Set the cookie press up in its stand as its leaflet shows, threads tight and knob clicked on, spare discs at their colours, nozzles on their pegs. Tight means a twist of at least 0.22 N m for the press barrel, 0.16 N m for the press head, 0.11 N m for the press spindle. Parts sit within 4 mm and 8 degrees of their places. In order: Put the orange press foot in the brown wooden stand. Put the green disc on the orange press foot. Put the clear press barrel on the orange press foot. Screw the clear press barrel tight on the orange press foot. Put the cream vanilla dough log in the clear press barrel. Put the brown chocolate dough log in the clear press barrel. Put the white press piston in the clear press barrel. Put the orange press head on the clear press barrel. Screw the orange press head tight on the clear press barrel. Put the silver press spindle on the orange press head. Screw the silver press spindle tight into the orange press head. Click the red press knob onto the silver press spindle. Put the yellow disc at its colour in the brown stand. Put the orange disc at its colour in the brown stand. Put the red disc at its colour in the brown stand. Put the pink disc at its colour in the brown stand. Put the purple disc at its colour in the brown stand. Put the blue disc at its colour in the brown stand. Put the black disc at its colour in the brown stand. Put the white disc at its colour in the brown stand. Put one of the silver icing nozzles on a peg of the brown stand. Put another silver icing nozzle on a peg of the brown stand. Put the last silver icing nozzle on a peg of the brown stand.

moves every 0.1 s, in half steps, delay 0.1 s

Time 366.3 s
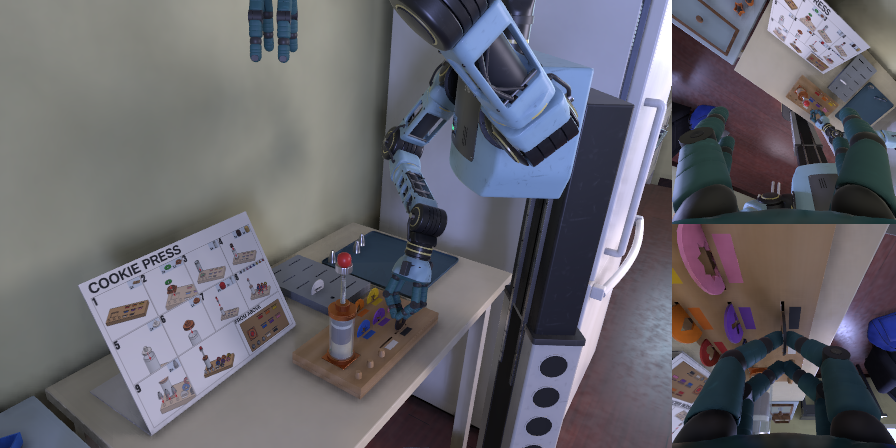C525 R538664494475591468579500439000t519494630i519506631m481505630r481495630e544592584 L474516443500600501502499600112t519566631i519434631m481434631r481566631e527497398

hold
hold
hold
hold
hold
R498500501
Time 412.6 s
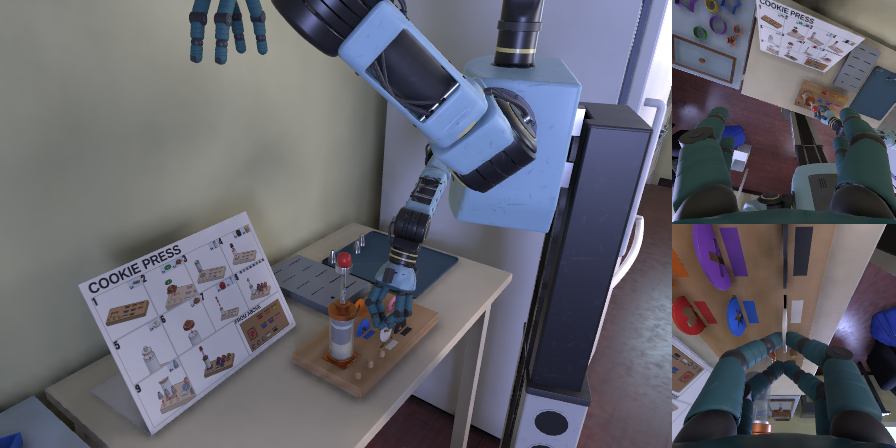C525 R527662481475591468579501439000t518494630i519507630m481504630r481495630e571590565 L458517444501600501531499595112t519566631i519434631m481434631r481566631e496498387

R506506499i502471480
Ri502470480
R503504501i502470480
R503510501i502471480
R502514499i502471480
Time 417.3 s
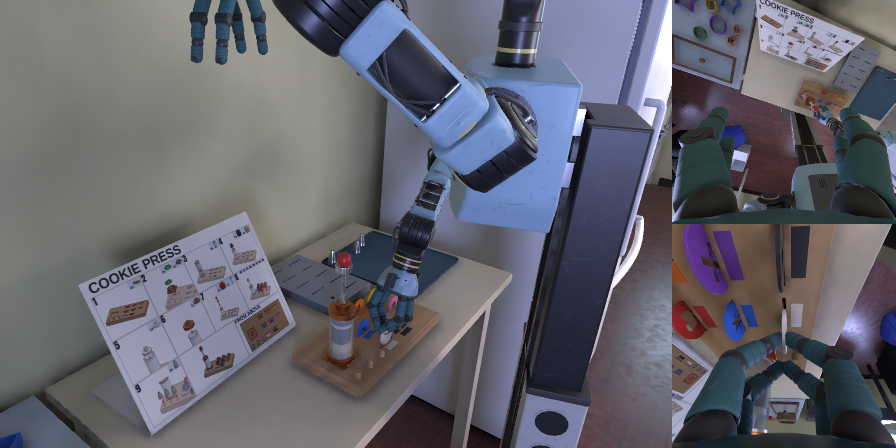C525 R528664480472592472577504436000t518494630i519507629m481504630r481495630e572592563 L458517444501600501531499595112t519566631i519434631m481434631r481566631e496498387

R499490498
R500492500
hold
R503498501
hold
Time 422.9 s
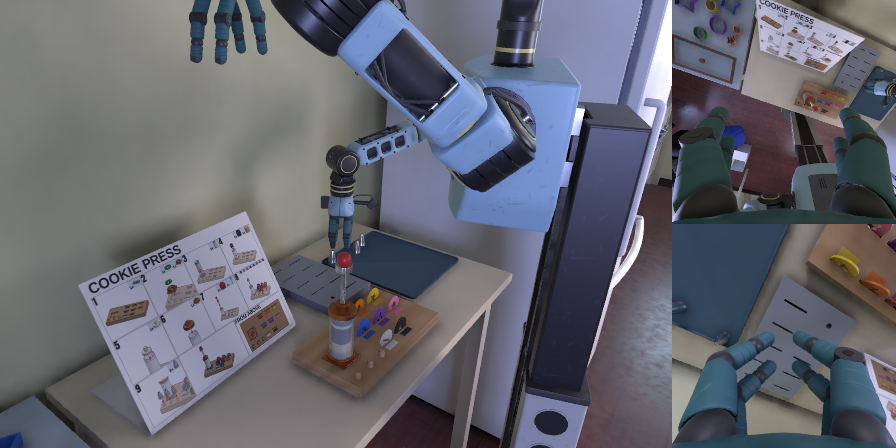C525 R503649556501600499487499401018t518483631i519517631m481517631r481483631e572569580 L458517444500600501531499595112t519566631i519434631m481434631r481566631e496498387

R496538618
R502538605
R507538590
R508536566
R508534542
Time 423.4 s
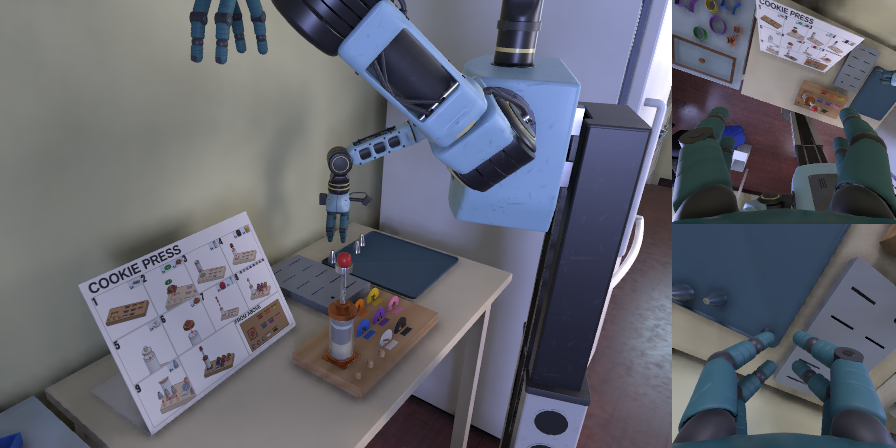C525 R502657581500600499487499401018t518483631i519517631m481517631r481483631e571569580 L458517444500600501531499595112t519566631i519434631m481434631r481566631e496498387

R506524520
R504512510503500501500
hold
hold
hold
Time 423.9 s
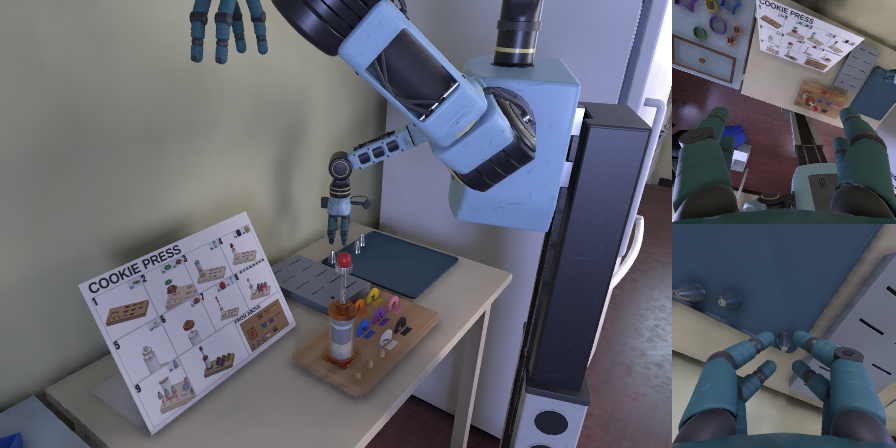C525 R503662588500600500487500401018t518483631i519517631m481517631r481483631e570571579 L458517444501600501531499595112t519566631i519434631m481434631r481566631e496498387

hold
hold
R502498496
R501498494
hold
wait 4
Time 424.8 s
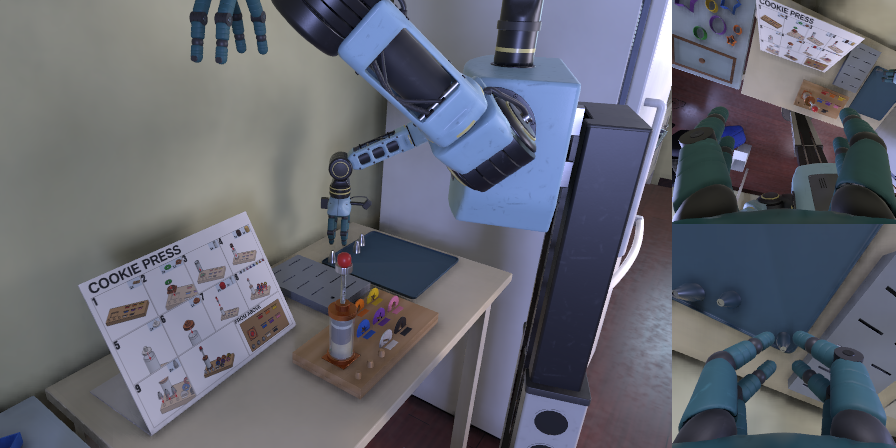C525 R503662587500600500487500401018t518483631i519517631m481517631r481483631e570571579 L458517444501600501531499595112t519566631i519434631m481434631r481566631e496498387

hold
R503516498t501493500i500508500m500508500r500492500
R505536497
R505546497
R504544500i500503500
R503540501
R501536502
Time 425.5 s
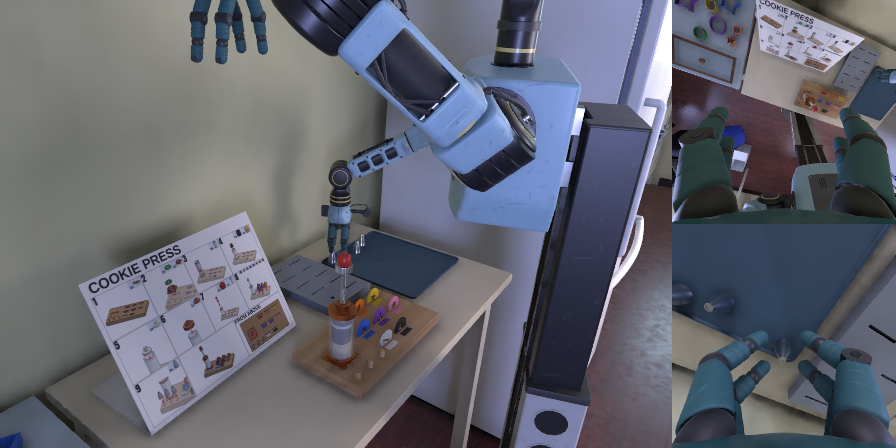C525 R503669587500600500487500401032t519476631i519524631m481524631r481476631e568575576 L458517444501600501531499595112t519566631i519434631m481434631r481566631e496498387

R502532499
R501528497
R501520497
R502512499
R502504499
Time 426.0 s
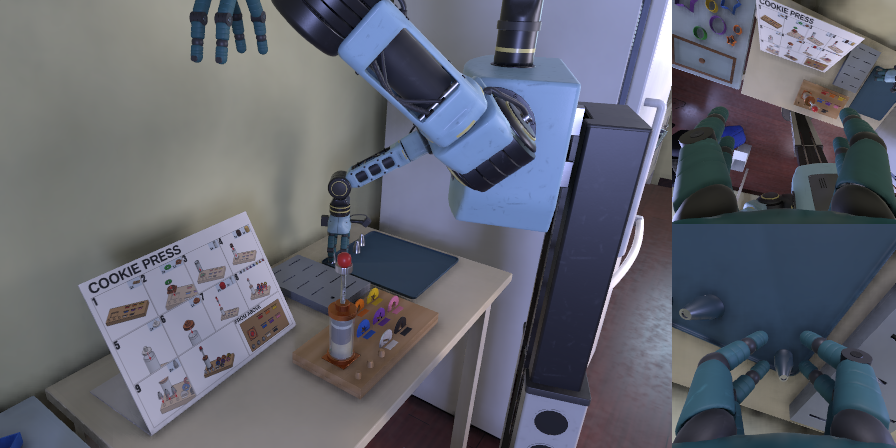C525 R503677587500600500487500401033t519476631i519524631m481525631r481475631e565579573 L458517444500600501531499595112t519566631i519434631m481434631r481566631e496498387

hold
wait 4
R502500499
R502502499
R501502497
hold
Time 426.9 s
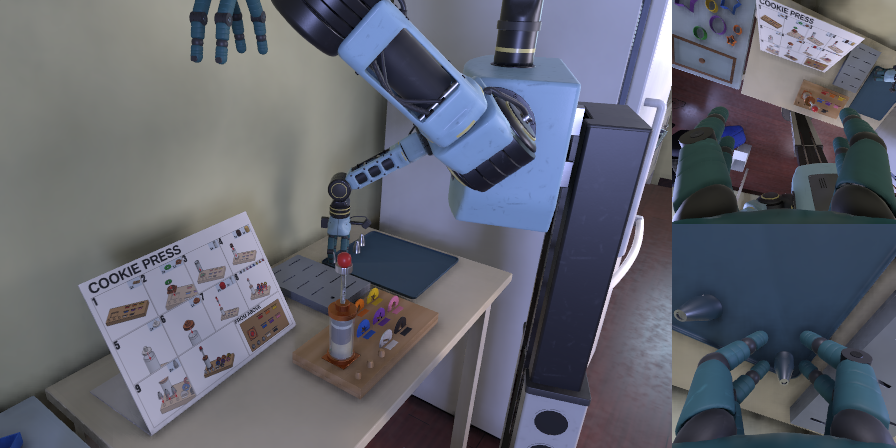C525 R503678587500600500487500401033t519476631i519524631m481525631r481475631e565579573 L458517444501600501531499595112t519566631i519434631m481434631r481566631e496498387

hold
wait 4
Rt500511500i500489500m500489500r500511500
Rt500503499i500495499m500496499r500505499
Rt500504500i500496500m500497500r500504500
Rt500505500i500495500m500495500r500505500
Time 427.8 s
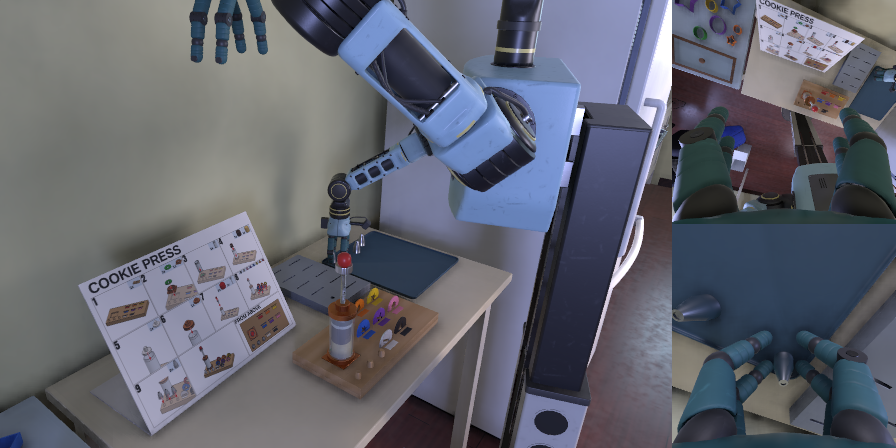C525 R503678587500600500487500401021t519482631i519519631m481519631r481481631e564579572 L458517444501600501531499595112t519566631i519434631m481434631r481566631e496498387

Rt500504500m500496500r500504500
Rt500505500m500496500r500505500
Rt500502499i500497498m500496498r500504498
Rt500505498i500492496m500490496r500511496
Rt500508496i500487494m500485494r500516493
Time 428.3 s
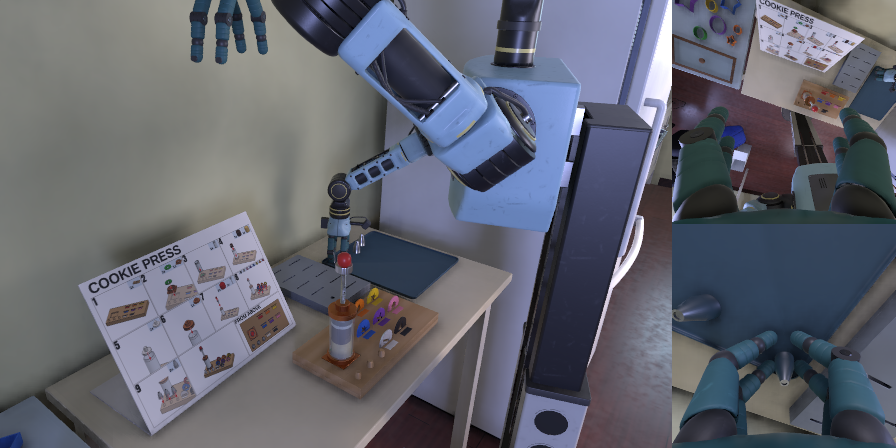C525 R503678587500600500487500401012t519486631i519514631m481518631r481482631e564579572 L458517444501600501531499595112t519566631i519434631m481434631r481566631e496498387

Rm500485494
hold
hold
Rm500485494
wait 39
R505478492
